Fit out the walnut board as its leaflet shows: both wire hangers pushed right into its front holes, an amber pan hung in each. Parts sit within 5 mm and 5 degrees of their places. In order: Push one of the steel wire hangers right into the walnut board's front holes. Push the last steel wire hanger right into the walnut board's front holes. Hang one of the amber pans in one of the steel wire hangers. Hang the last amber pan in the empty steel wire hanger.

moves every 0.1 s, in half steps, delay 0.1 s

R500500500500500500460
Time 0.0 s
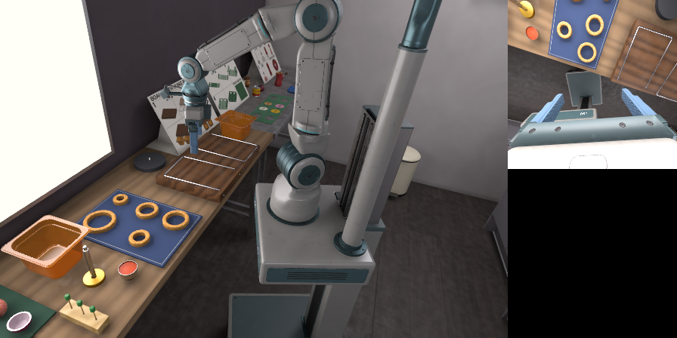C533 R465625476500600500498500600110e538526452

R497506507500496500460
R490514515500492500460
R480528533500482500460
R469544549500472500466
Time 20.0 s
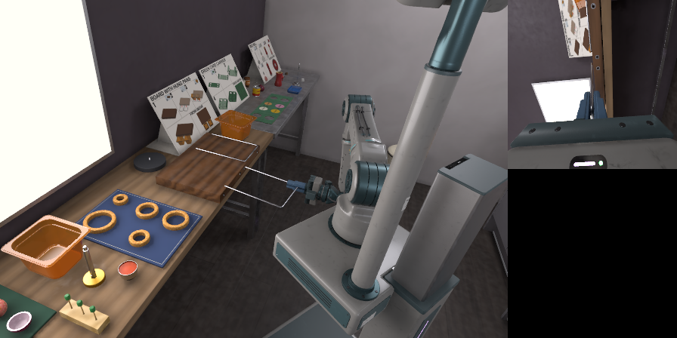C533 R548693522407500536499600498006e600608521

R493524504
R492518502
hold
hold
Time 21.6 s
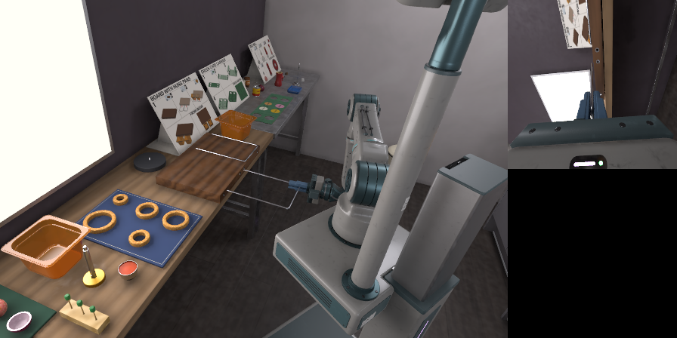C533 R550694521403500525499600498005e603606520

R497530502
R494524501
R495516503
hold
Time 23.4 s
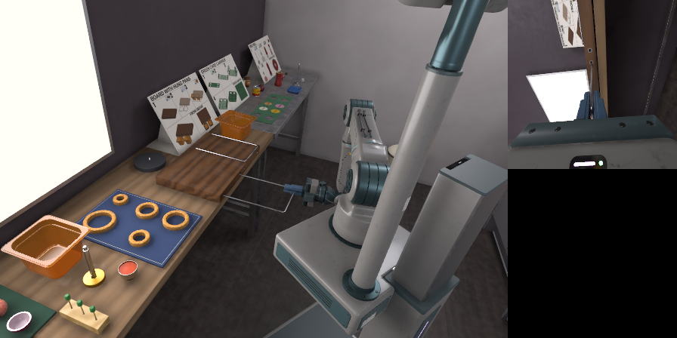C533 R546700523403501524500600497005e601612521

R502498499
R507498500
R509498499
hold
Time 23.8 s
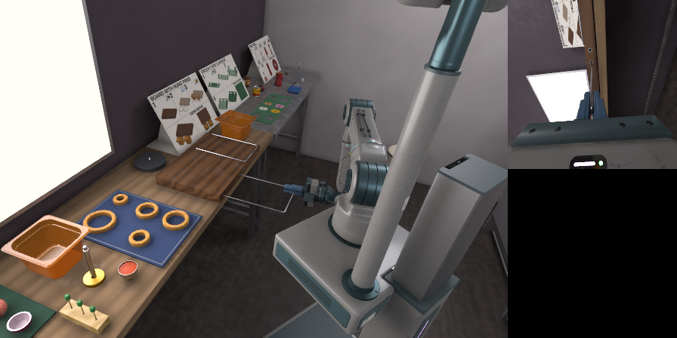C533 R546699523403501524500600497005e601612521

R503500501
hold
hold
R503498501499502503500
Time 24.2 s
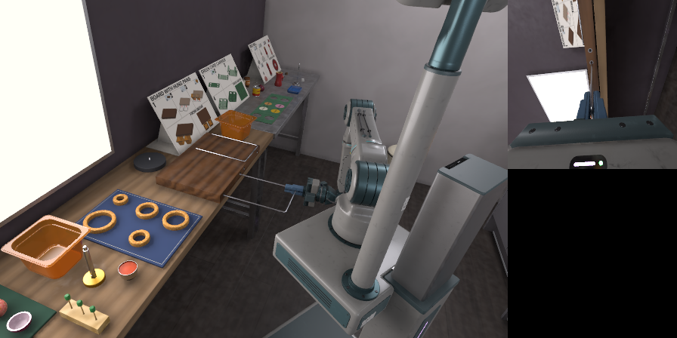C533 R547699523403500524500600497005e602612521

R501498502
R495498503
R486498504500500500500
R483498506e483496503
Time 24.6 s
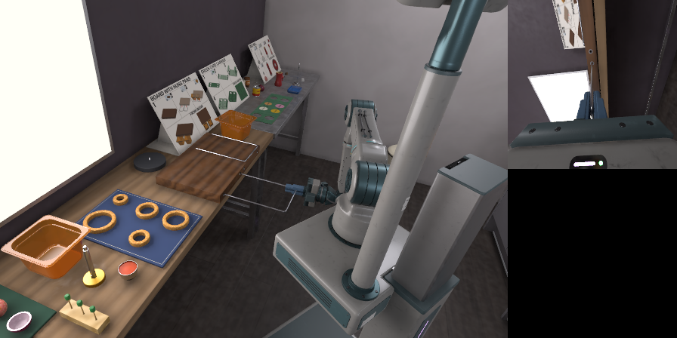C533 R547699523403500525499600497005e602612521

R484500505
hold
R496500500
hold
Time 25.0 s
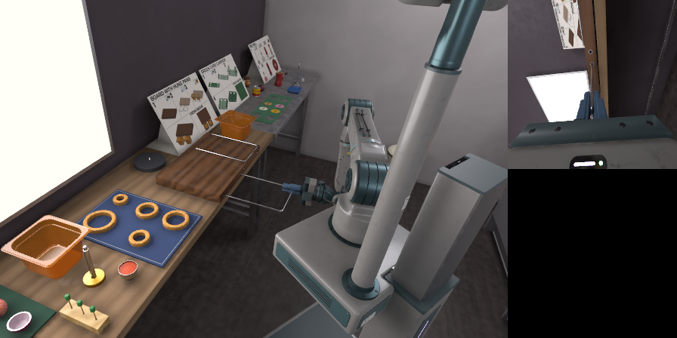C533 R544699524403500525499600497006e600612521

hold
hold
R489500504
R475498508
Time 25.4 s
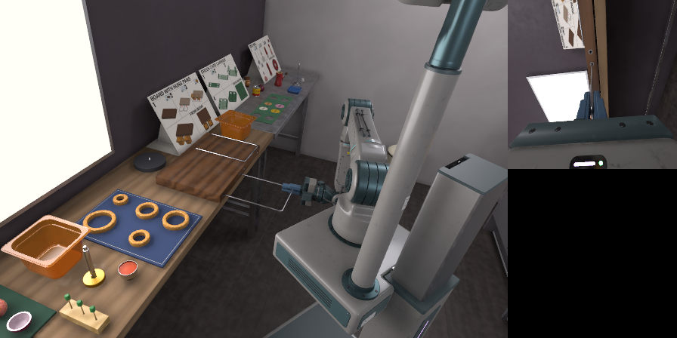C533 R544699524403500525500600497006e600612521

R456498517
R445498521
R440500524
R440502524
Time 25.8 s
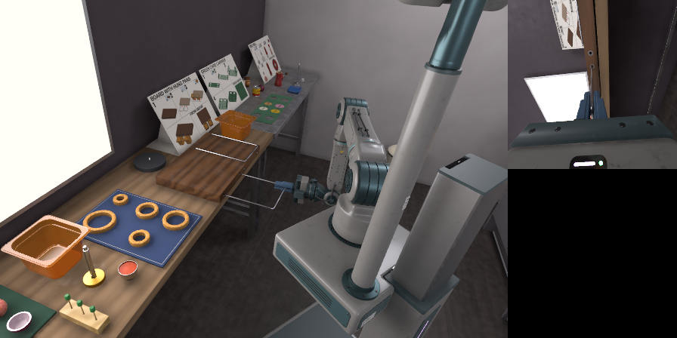C533 R535699528403500525500600497006e596611522

R450502521
R460500515
R476498510
R485498507
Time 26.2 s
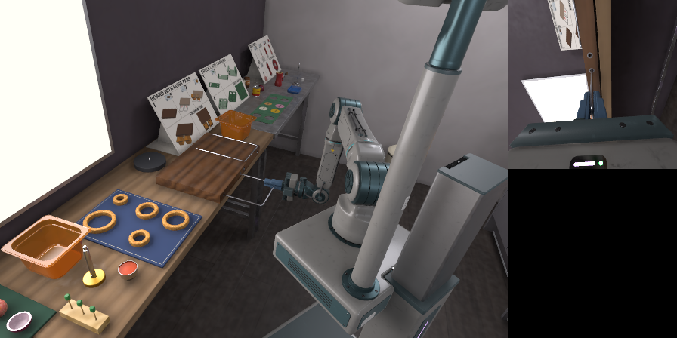C533 R525700532403500525499600497006e590612522

hold
hold
R492500502500500500522
hold
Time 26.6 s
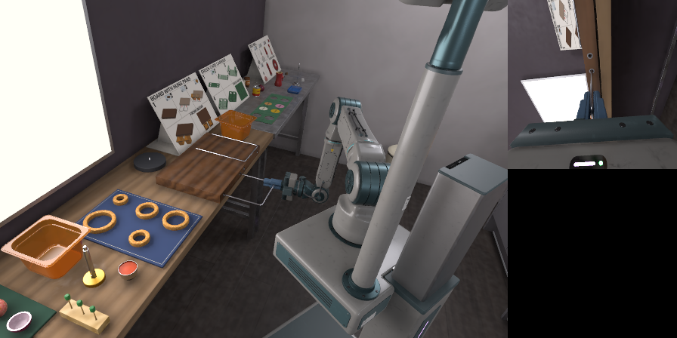C533 R525700532403500525499600497006e590612522

R494500501
hold
hold
hold
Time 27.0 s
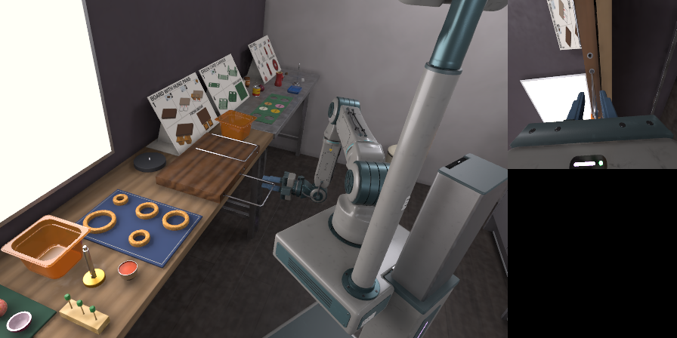C533 R524699532403500525499600497028e589612522

hold
hold
R502500499
hold
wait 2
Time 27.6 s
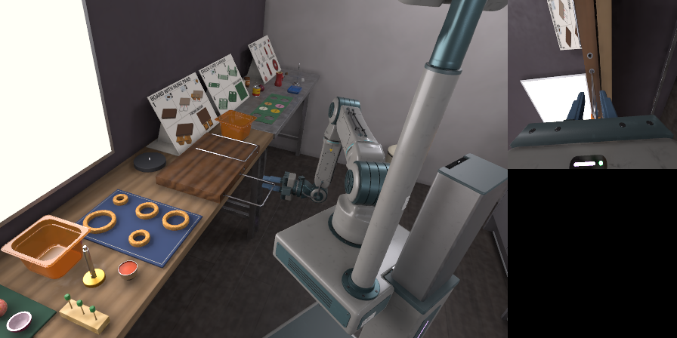C533 R524699532403500525499600497028e589612522

R512500497
R526500493
R547498488
R562498484
R578496479e537494496
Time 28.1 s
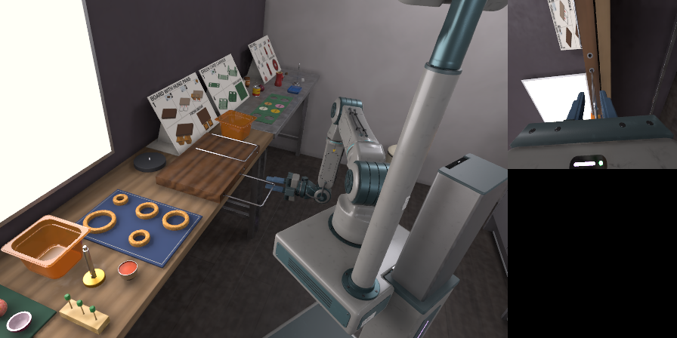C533 R528699531403500525500600497028e592611522

R582496481500500496504
R563494500495500484500
R533490524490500471500
R494488552484500454500
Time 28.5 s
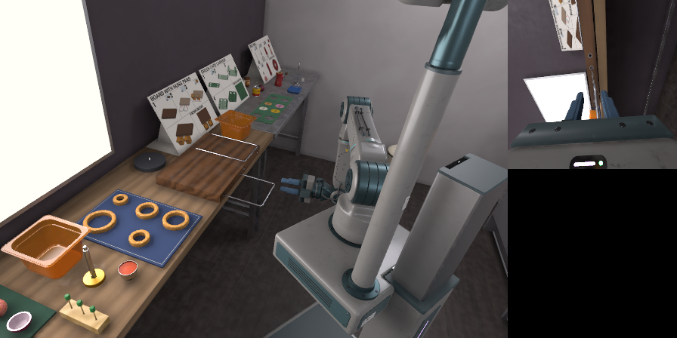C533 R544699528403505525504600496032e598608521

R463484574480500440500
R441478589478500429500
R432474597476502426500
R434472593477504427500
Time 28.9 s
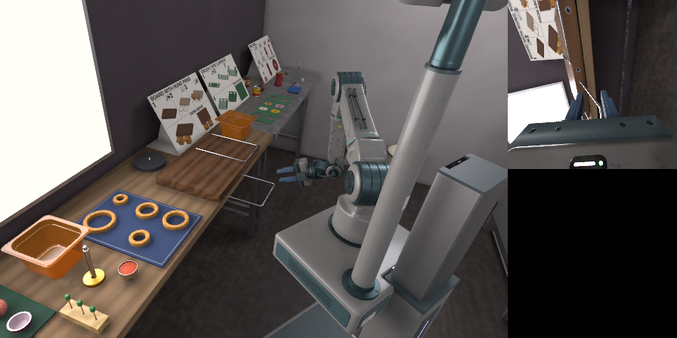C533 R541696539410538522535593486032e582583515

R440472587479504431500
R446472581481504434500e374476442
R448472580484504438500e365512450
R450474576485504439500e363544458
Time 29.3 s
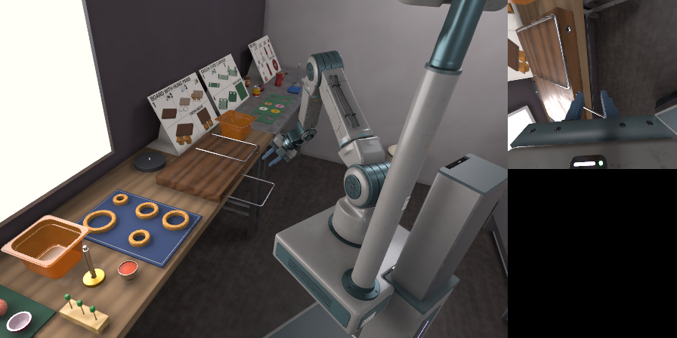C533 R527689559444582513577557472032e557570502

R453474573483504440500e375574470
R456472571484504442500
R464476557488504449500
R474484541491502461500
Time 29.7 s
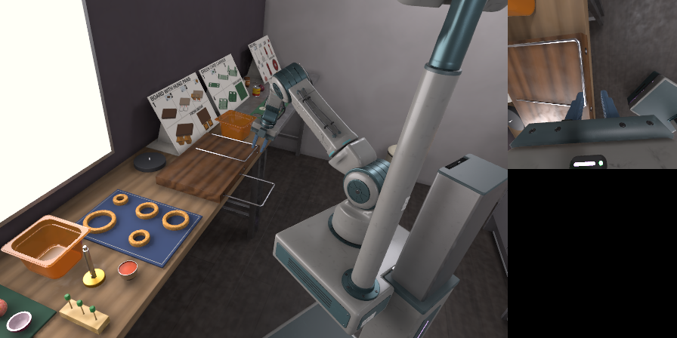C533 R516683574481598505592520465032e533583496

R487494522494502478500
R497500511497500490500
hold
hold
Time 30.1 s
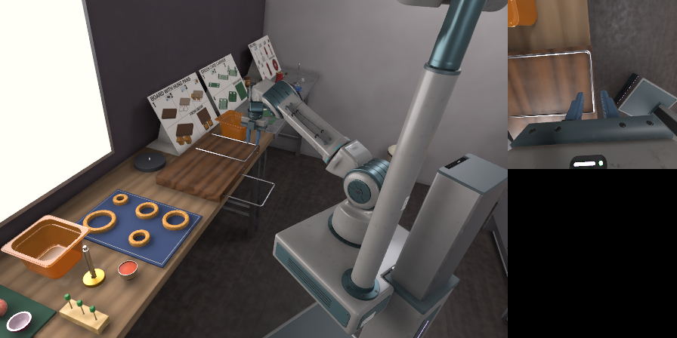C533 R512680580499600500593501463032e529595499

hold
R500500500
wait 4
R498500501
hold
hold
